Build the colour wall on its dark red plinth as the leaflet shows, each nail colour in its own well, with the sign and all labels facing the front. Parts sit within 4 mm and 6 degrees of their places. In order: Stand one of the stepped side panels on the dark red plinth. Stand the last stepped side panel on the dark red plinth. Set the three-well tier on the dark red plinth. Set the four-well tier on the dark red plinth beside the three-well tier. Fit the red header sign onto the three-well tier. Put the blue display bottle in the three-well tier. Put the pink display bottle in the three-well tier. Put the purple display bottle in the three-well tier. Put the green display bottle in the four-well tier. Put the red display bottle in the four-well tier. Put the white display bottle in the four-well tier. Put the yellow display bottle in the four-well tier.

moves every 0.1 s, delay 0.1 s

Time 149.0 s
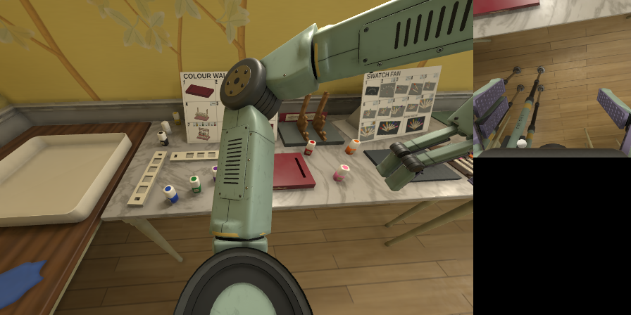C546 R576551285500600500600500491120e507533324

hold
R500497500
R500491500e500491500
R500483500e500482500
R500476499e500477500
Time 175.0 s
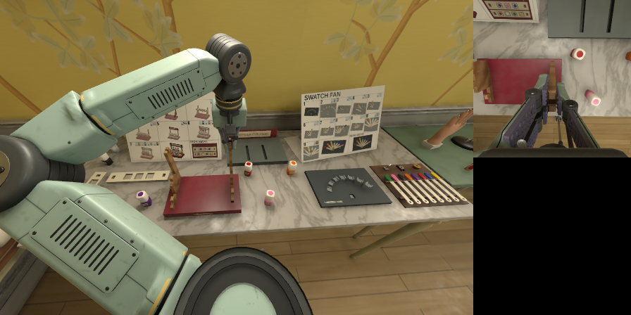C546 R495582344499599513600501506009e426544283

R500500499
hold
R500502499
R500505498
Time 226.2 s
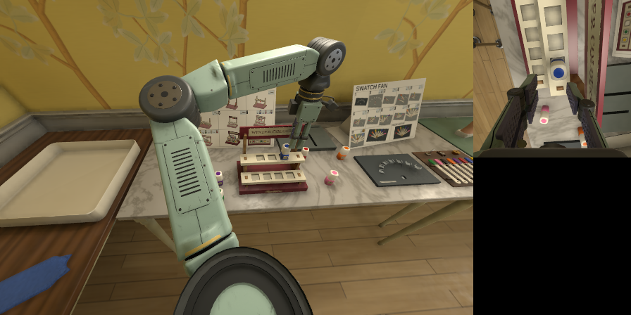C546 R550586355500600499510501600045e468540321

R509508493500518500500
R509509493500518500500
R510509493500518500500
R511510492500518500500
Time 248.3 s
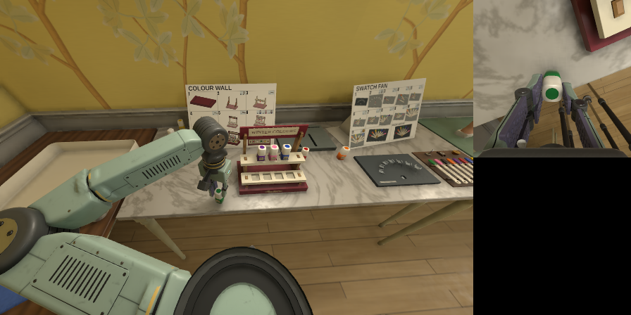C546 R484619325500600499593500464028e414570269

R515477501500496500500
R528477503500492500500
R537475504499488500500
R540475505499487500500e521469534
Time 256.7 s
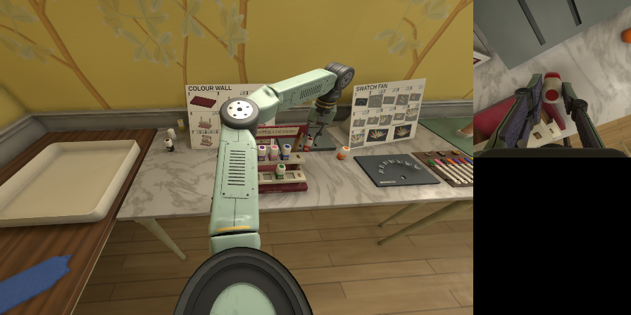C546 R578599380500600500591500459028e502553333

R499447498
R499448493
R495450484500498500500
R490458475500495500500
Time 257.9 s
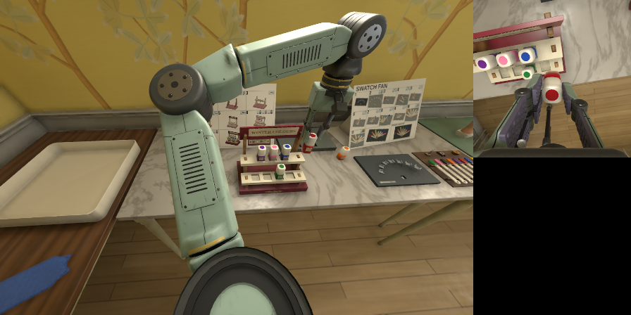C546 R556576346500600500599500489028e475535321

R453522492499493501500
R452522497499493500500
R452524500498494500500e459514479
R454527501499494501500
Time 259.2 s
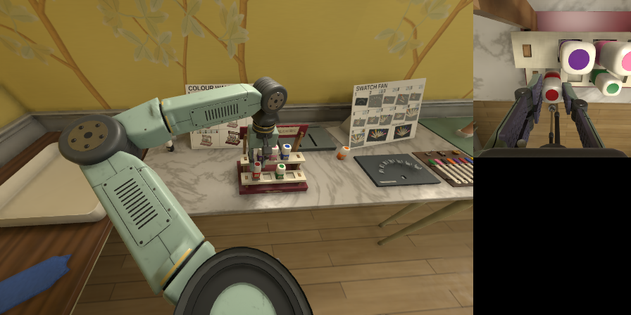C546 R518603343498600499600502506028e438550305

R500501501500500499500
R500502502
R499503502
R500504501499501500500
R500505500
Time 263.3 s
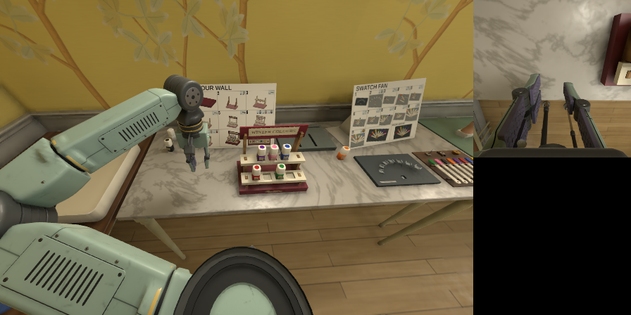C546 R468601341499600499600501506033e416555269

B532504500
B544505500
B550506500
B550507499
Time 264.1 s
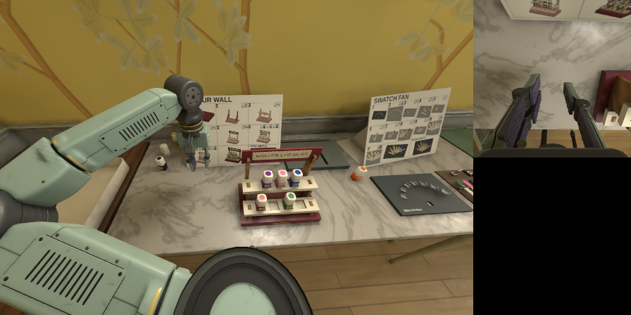C546 R468601341499600498600501506033e416554268

hold
hold
hold
hold
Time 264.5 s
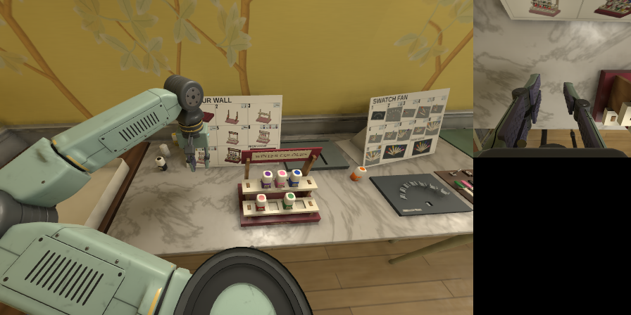C546 R468601341499600498600501506033e416555269

hold
R494500506500496500512
R486501513500491500500
R478502519500487500500
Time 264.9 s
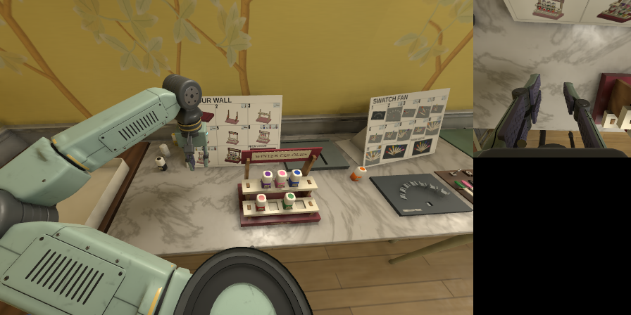C546 R466601343499600498599501510035e416555269

R473503523500484500500
R470503526501482500500
R468504528501482501500
R469504528501482501500
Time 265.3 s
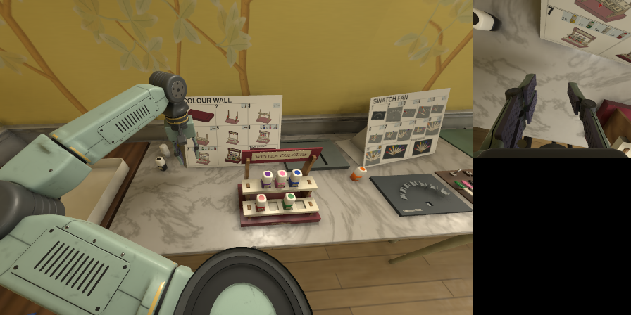C546 R454602353500600498594501534045e417555272

R470504528501481500500
R469504527501481500500
R468504526501482501500
R468504526501481501500
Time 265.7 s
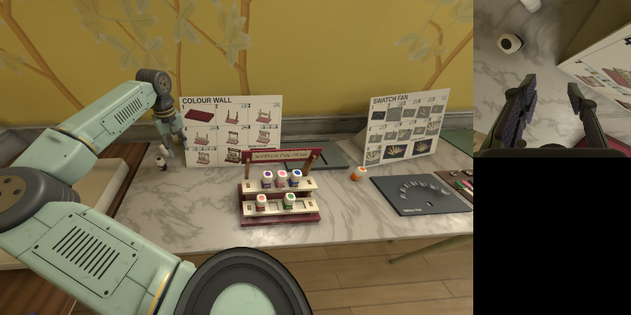C546 R439604367500600498579501562045e420556280

R469503526501481501500
R470503526501481501500
R470503526501481501500
R470504526501482501500
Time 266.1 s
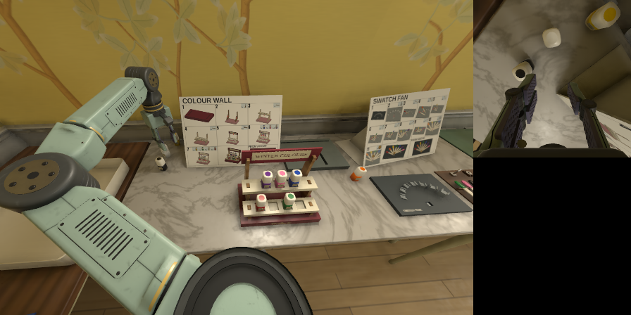C546 R427605377500600499560501580045e423557286

R473504524501483501500
R479503519501487501500
R485502513501491501500
R492501507501495501500
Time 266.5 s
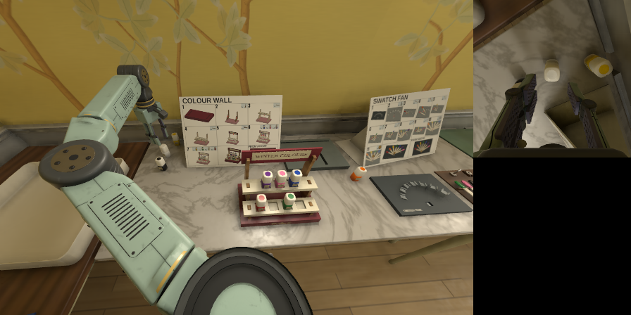C546 R415607386500600499540501592045e430559298

hold
hold
hold
R499509499501502500500
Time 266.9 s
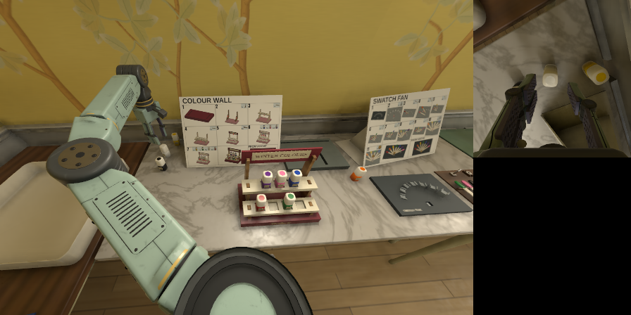C546 R415607387500600500539501592045e430559299

R499517498501504500500
R499521498500504499500
R501520499
R500518499500501500500
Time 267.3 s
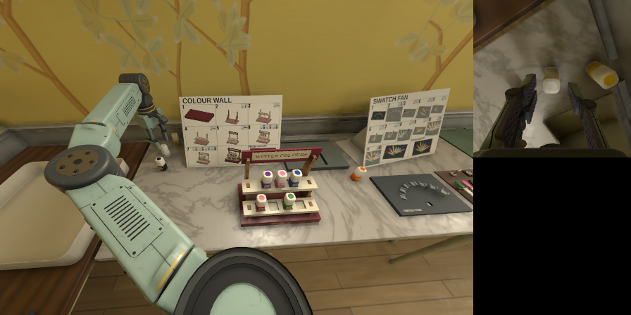C546 R415615386501600500543500590045e427563297

R499514500
R500508500
hold
R500500500
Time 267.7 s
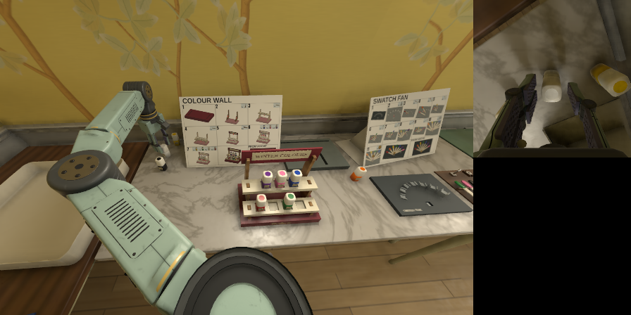C546 R415619386500600500543500590045e427565296

R500500500500500500460
R500500500500500500460
R500500500500500500460
R500500500500500500460
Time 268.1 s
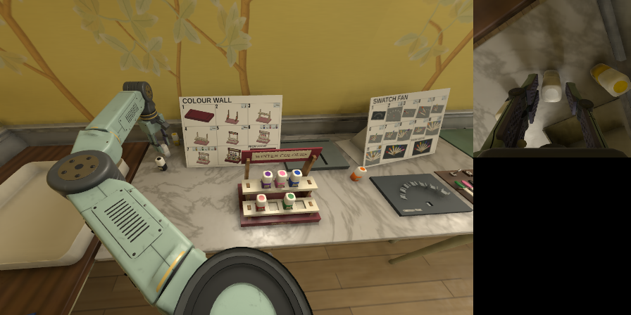C546 R415619386500600500543500590036e427565296

hold
hold
hold
hold
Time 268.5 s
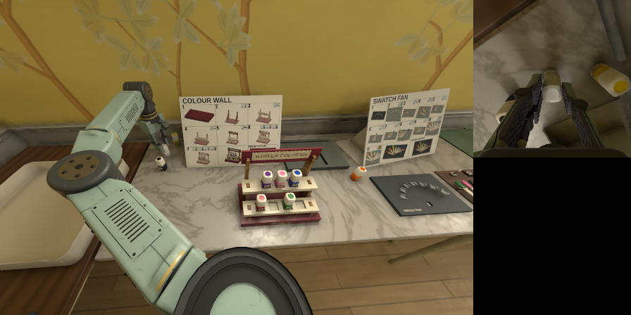C546 R415619386500600500543500590028e427565296

hold
hold
R501489500
R504478498
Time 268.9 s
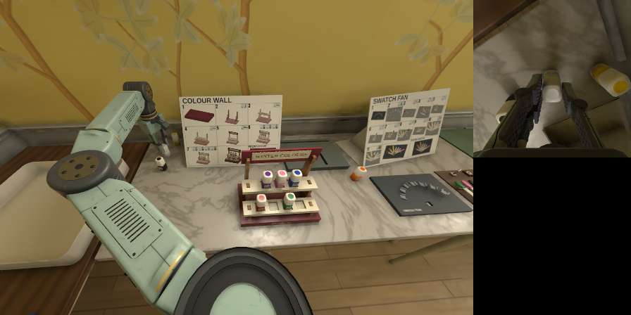C546 R415619386500600500543500590028e427565296

R516475488
R530477477
R537478471500497500500
R537479469500493499500
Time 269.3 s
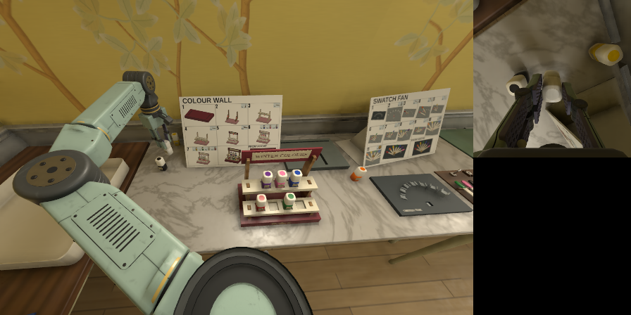C546 R426607378499600501542499591028e423557287

R538480468500491499500
R539480467499491499500
R539480468499492499500
R540480468499492499500
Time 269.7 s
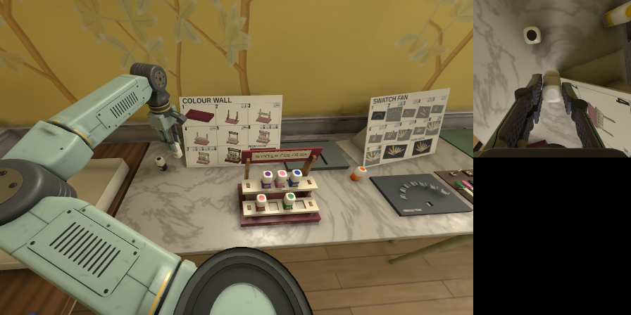C546 R442599364499600502530499595028e420550276

R539480469499493499500
R538481469499493499500e502481483
R539482468500493499500e503483485
R539483469500493499500e499497492
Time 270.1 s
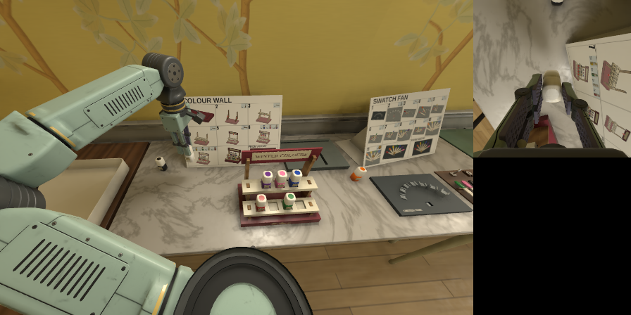C546 R457591351499600502520499598028e420544270

R540483470499493499500e500498497
R540482472499493499500e501499502
R541482472499492499500e502499506
R541483472499492499500e505494506
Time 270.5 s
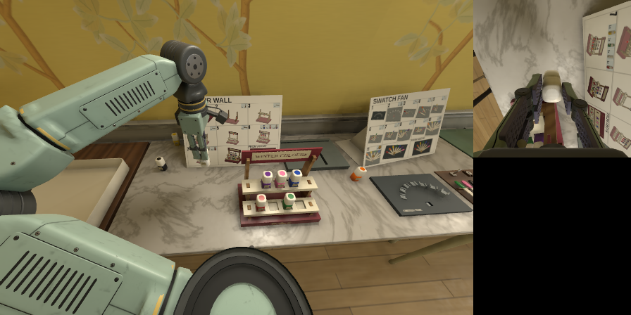C546 R474583339499600502510498599028e421542267

R543483472500492500500e506495512
R543484473500494500500e508492514
R545486474499496499500e510492520
R547487474e513493526
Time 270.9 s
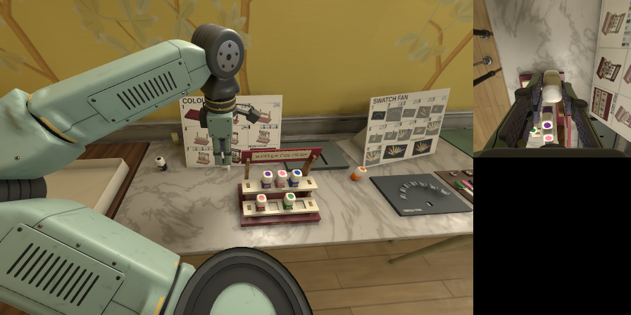C546 R495576325498600502499498600028e425538274

R549490477499498499500
R549494481e522486528
R549504485500498499500e523501543
R546517488500498499500e524508546
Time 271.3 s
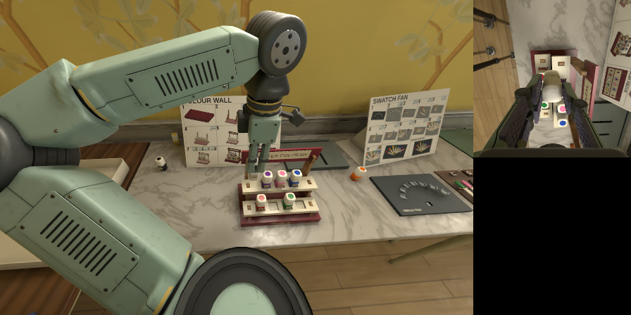C546 R516574316498600502496498600028e434534288

R537532491500498499500e519516541
R527543492e513523534
R516548496e506522523
R509547499
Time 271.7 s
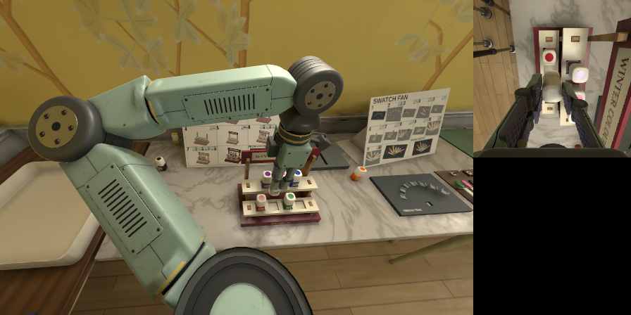C546 R528591313498600502494498600028e440541302

R504536499
R501526500
R500513500
R500504500
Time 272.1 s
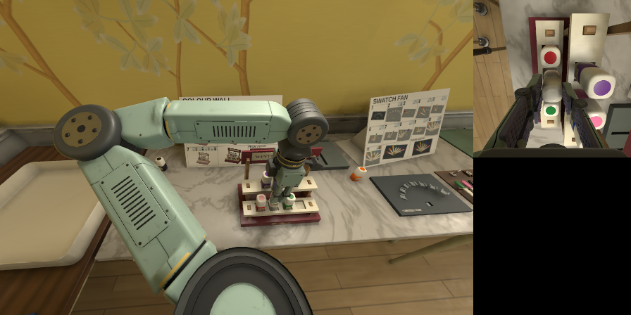C546 R529603313499600502494498600028e440545304

hold
hold
R500499499
R501499498499500500500
R501500497
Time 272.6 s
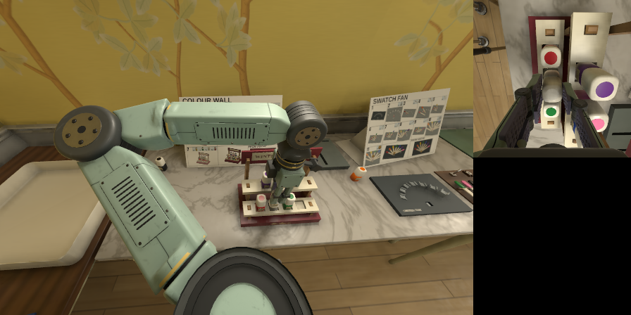C546 R529603312499600502494498600028e440545304

R501501498
R501502499
R501503500
R501505500
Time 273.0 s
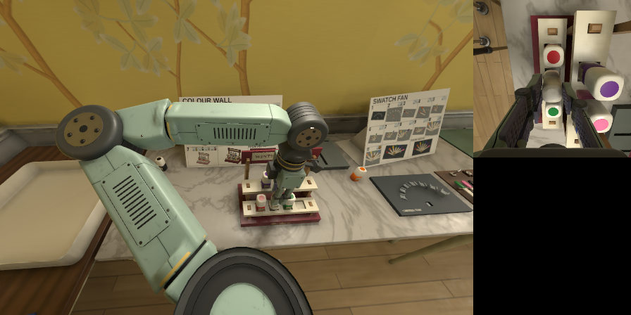C546 R530604312499600501494499600028e440545305

R500505500
R500505499
R500505500
R500505500
